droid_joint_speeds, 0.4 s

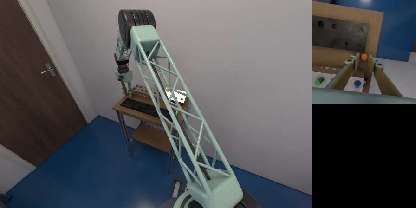R joints -7 52 71 0 56 52, 984 108 911, 0 0 -100, 71 71 0, 35. Torso joints 82. Base. Head -21 39. Camera 60 179 1523, 72 -28 -63, -36 -93 0

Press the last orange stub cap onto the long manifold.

[0.00, 0.00, 0.00, 0.00, 0.01, 0.00, 0.87, 0.000, 0.000, 0.000, 0.000, 0.00, 0.00]
